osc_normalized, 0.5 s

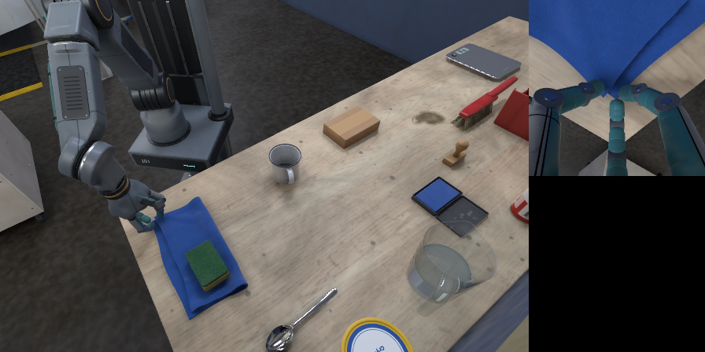R 478 154 28, -10 8 -99, 77 -62 -13, 16, tips 0 -25 147, 10 6 146, -10 6 147. Camera 810 558 662, -62 -17 -76, -19 98 -6

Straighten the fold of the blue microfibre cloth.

[-0.004, 0.000, -0.045, 0.000, 0.000, 0.000, 0.78, 0.000, 0.000, 0.000, 0.000, 0.000, 0.000, 0.000, 0.000, 0.000]
